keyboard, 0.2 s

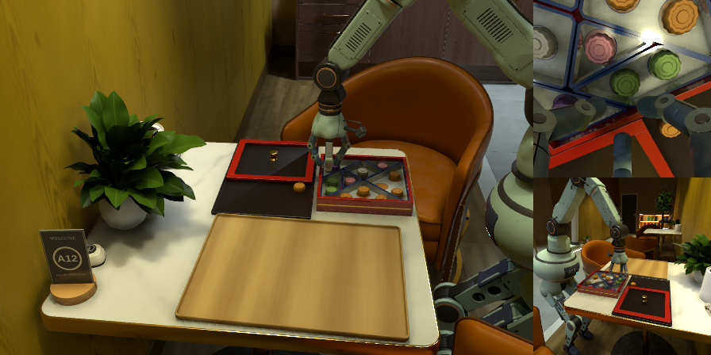R 148 716 1296, 0 100 0, -91 0 -42, 33, tips 0 -24 147, 21 12 147, -21 13 147. Base. Camera 1538, -1 50 86, 100 2 0

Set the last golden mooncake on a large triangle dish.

> a37 s13 e1 x1
